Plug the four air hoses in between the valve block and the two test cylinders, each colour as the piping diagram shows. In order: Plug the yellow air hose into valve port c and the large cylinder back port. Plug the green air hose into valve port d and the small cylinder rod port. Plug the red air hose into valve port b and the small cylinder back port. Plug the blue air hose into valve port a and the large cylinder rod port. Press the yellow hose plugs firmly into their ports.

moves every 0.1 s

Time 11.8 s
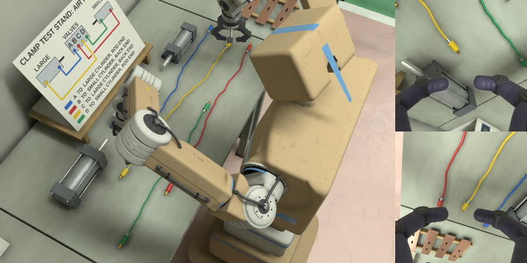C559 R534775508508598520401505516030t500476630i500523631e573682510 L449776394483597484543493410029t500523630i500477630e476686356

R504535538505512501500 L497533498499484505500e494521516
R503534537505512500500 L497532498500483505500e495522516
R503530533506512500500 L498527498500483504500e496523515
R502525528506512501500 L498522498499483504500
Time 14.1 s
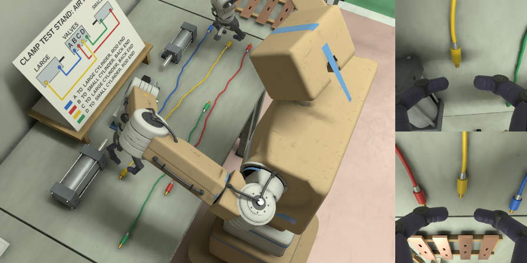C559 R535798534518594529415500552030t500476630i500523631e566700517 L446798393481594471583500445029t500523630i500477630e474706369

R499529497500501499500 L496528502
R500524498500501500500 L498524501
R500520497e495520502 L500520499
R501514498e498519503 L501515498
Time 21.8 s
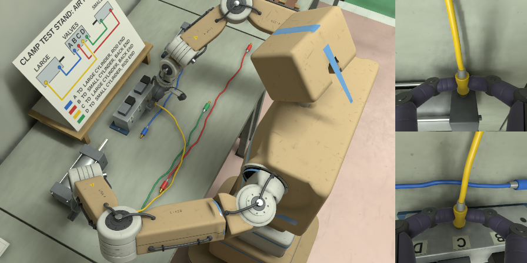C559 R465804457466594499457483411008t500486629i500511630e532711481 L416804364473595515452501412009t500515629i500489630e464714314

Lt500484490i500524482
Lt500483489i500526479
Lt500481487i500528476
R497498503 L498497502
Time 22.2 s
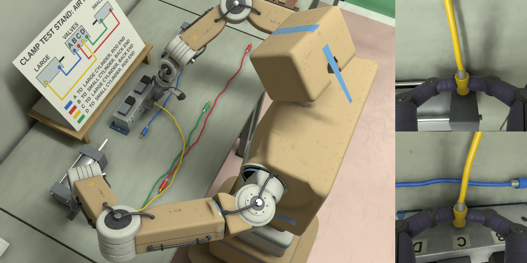C559 R464804458466594499457483411008t500486629i500511630e532711481 L416804365473595515452501412009t500514629i500489630e464714315

R495498504 L495497504
R493498505 L493497505
R491498506 L492497506
L492497506
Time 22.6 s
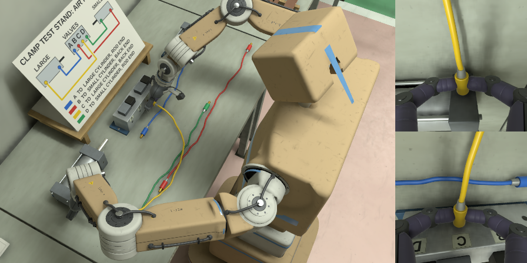C559 R464804458466594499457483411008t500486629i500511629e531712480 L415804365474595515452501412009t500514629i500489630e464714316

Ri500472478
R495499504
hold
Li500528477
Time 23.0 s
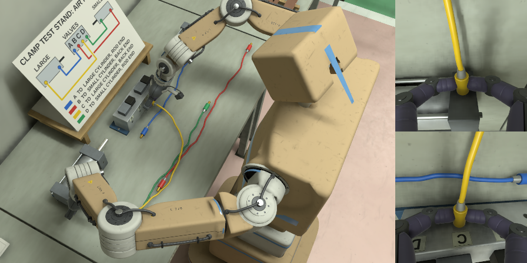C559 R463804459466594499457483411008t500486628i500511629e531712479 L414804365474595515452501412008t500514629i500489630e464714317

R497498503 L498497503
R501498501 L502497501
R504498499 L504497499
R504498499 L505497499
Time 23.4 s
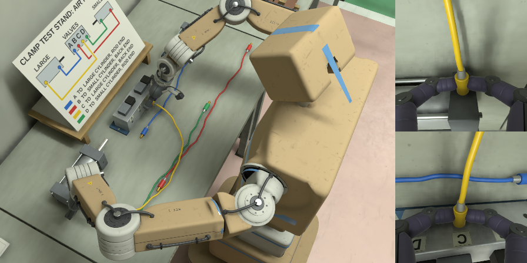C559 R463804458465594499457483411008t500486629i500511629e531711480 L414804365473595515452501412008t500514629i500489630e464714316

R504498499 Lt500482488i500528479
Lt500485490i500524483
Lt500484489i500525481
Rt500512493i500481488 L503498500t500490494i500517490
R502499500t500502499i500496499 L502498500t500498499i500504499
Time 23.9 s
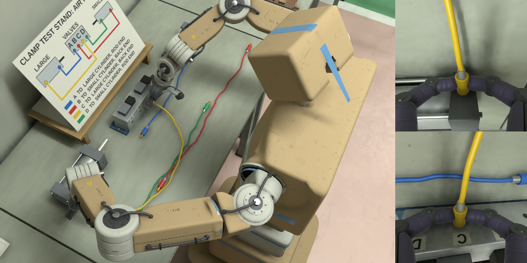C559 R463804458465594499457483411009t500486629i500511630e532711481 L414804365473595515452501412009t500515629i500489630e464714315

R501499500t500498500i500501500 L501498500t500502500i500499500
R501499501t500496500i500503500 L501498500t500503500i500497500
R501498501t500492501i500508500 L501497500t500507500i500491499
R502495500t500490500i500512499 L502494500t500510500i500488499
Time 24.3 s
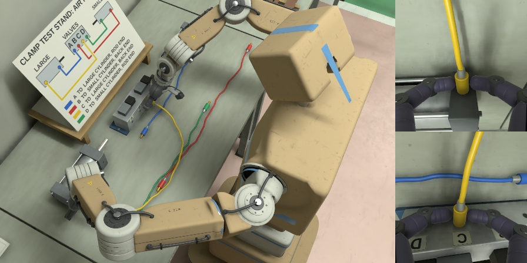C559 R463804459465594499457483411021t500479630i500516630e532711481 L414803365473595515452501412020t500520630i500483630e464714315

R503489499t500495500i500510500 L503490499t500506500i500490500
R506483498t500499500i500505500 L505483498t500501500i500495500
R509477497e504483500 L509477496i500499500
R514472494 L514472494
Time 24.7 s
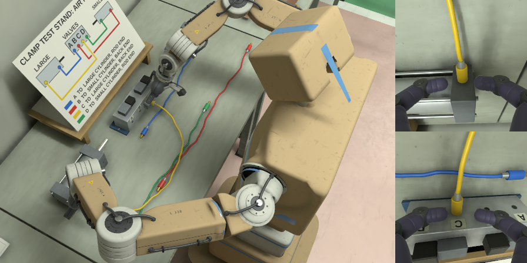C559 R465797457465594499457483411031t500476630i500524630e533706481 L417796364473595516452501412031t500524630i500476630e465711312

R515475493 L515475493
R510485495i500499500 L510484496
hold
R501499501
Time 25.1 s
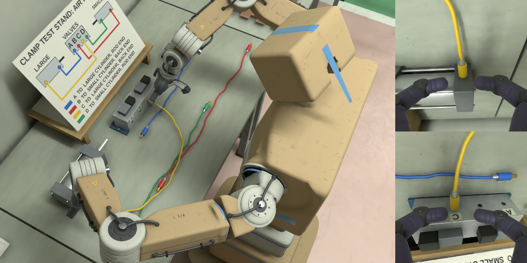C559 R468792456465594499457483411030t500476630i500523630e535701482 L420791363473595516452501412030t500523630i500476630e467708309

hold
hold
hold
L502498499
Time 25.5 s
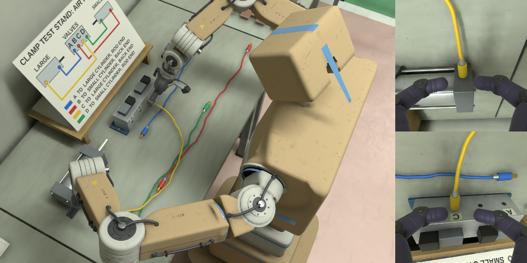C559 R468791456465594499457483411030t500476630i500523630e535701483 L420791363473595515452501412030t500523630i500476630e467708309

hold
L502498500
hold
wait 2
B495504500
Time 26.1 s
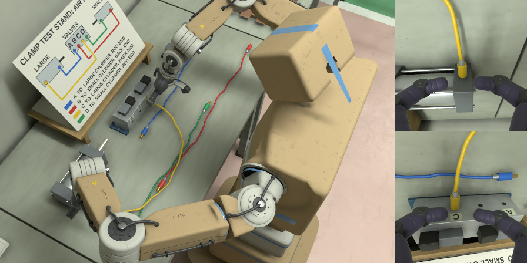C559 R468792456465594499457483411030t500476630i500523630e535701483 L420791362473595515452501412030t500523630i500476630e467708309

B483511501
B470518502
B461523502
B457526502
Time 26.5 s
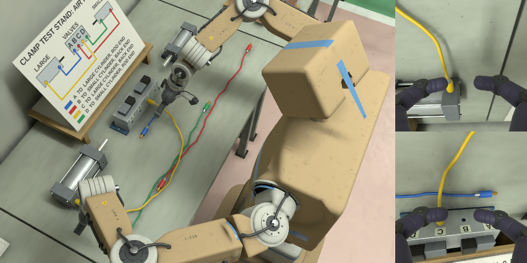C559 R476791442465594499457483411030t500476630i500523630e541700472 L428791348473595515453501412030t500523630i500476630e474708297

B459526502
B467521502
B479513501
hold
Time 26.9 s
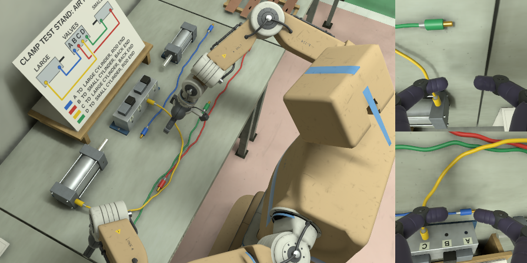C559 R483791429465594499458483411030t500476630i500523630e549701458 L435791335473595515453501412030t500523630i500476630e482708284

hold
hold
hold
hold
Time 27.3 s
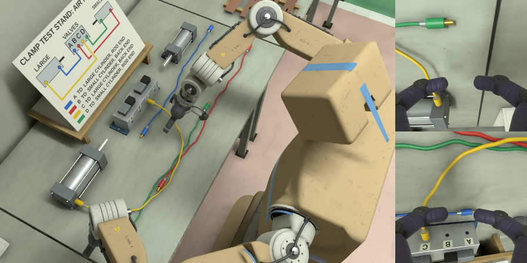C559 R482792430465594499458483411030t500476630i500523630e549701457 L435791336473595515453501412030t500523630i500476630e483708283

hold
hold
hold
hold
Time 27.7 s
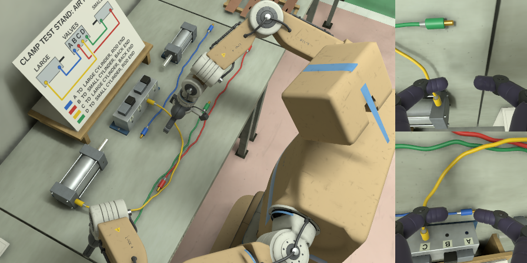C559 R482792430465594499458483411030t500476630i500523630e549701457 L435791336473595515453501412030t500523630i500476630e483708283

hold
R503498501500502500500 L504500501500492500500
R505499503500505500500 L507502501500484501500
R506499505500506500500 L509503502500481501500
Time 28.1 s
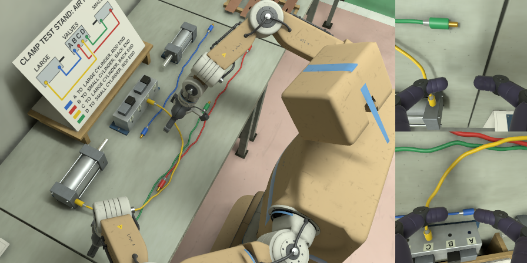C559 R483792431466594500454483413030t500476630i500523630e549701457 L436792336470595511466501406030t500523630i500476630e482708284

R506499505501506499500 L509503502499480500500
R505498504501506499500 L508503502499480500500
R505499504500506499500 L507502502500481501500
R505499504500506500500 L508502502500481501500
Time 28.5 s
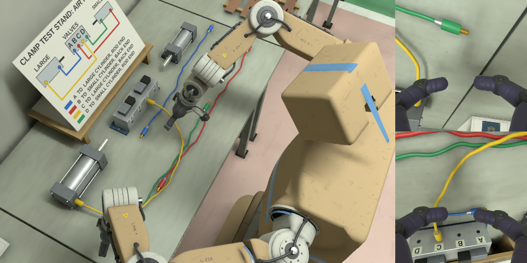C559 R485792433467594504446484417030t500476630i500523630e549701457 L439794337468595502494500400030t500523630i500476630e480709289

R506499504501506500500 L508503501499481500500
R506498503501506499500 L508503502499481500500
R505498503500506499500 L508503502500480501500e497499520
R505499504500506500500 L508503502500480501500e499493521
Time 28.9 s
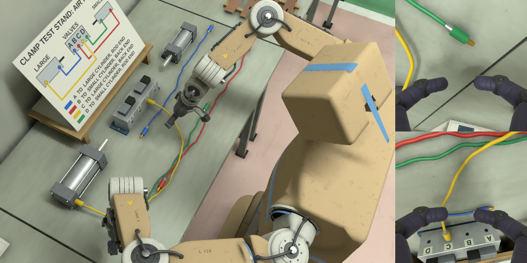C559 R486791434468595507439485422030t500476630i500523630e549700457 L441796337468595493523500403030t500523630i500476630e479709296

R506499505500506500500 L508502501500481501500e499495522
R506499505500506499500 L507502501499481500500e499499519
R506499504501506499500 L507502501499480500500e499500522
R505500503501506499500 L507502502500481500500e500498522
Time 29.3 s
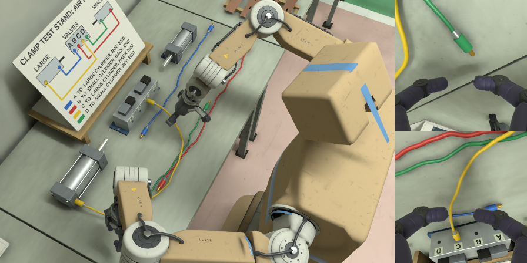C559 R488792436470595511432486428030t500476630i500523630e549701457 L444798337472594483549499413030t500523630i500476630e479707304

R506499504501506500500 L507502502500481501500e500500521
R507499505500506500500 L506502501500481501500e501499522
R507499505500506499500 L506502501499480501500e502499522
R506499505500506499500 L505501502500480500500e502500521
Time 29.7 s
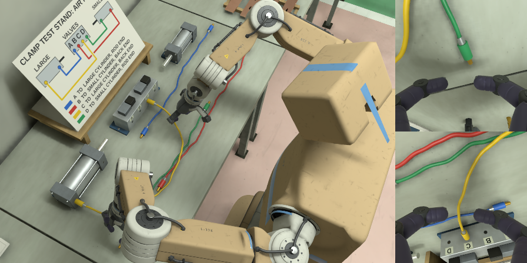C559 R490792438472595513426487434030t500476630i500523630e549701457 L446799338476594475572500430030t500523630i500476630e479706312

R506499505501506500500 L505501501500481500500e502501520
R507499505501506500500 L505501501500481501500e502502518
R508500506500507499500 L505501501499482501500
R509500508500511498500 L505501501500489500500
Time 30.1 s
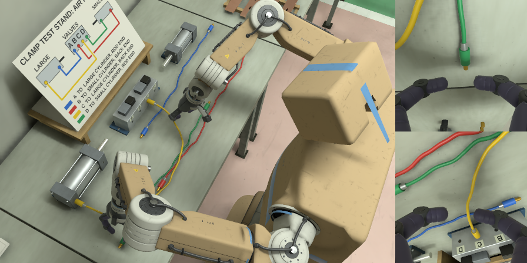C559 R493792440474595517420488442030t500476630i500523630e549701458 L447800338483594470587500451030t500523630i500476630e479707318

R511501509501516498500 L506501500500496500500
R513501510502519498500 L506501500
R514501512502520498500 L505500500
R515502513501520498500 L504500501
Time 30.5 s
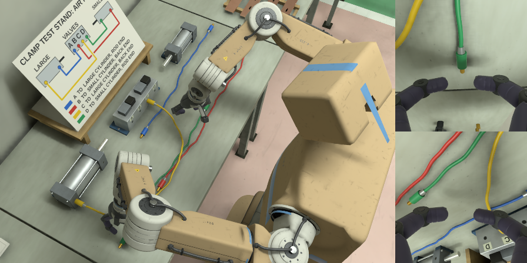C559 R497793445483595525407492465030t500476630i500523630e548702456 L449801338484594470588500453030t500523630i500476630e479708318

R515502514501520498500e498503497
R515502514501519498500e498498494 L502499500
R515502514502519498500e498499494
R515502513502519498500e498503497
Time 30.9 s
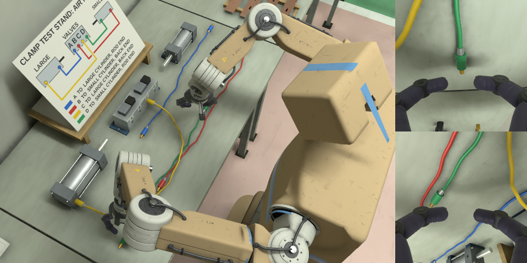C559 R503795451493595530400495493030t500476630i500523630e548702456 L449802338484594470588500453030t500523630i500476630e479708318

R515503512501519498500e497507498
R513502511501519498500
R512503511501520498500e495507494
R513505512501519498500e496504494
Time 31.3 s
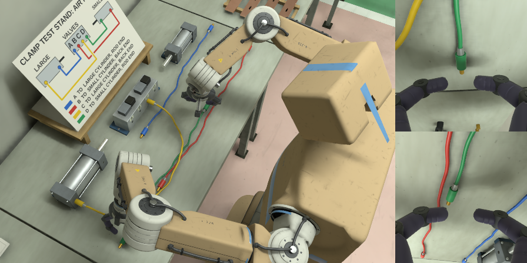C559 R508796456504595532402498521030t500476630i500523630e547704455 L449801338484594470588500453030t500523630i500476630e479708318

R514509513501519498500
R512511510501519498500
R510512508501518498500
R506507504501511499500
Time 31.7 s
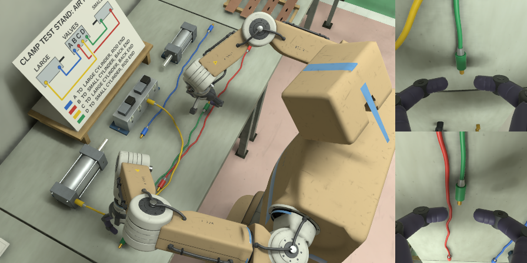C559 R512801460515594530411500545030t500476630i500523630e546708455 L449802338484594470588500453030t500523630i500476630e479708318

hold
hold
R502499500500500500500
hold
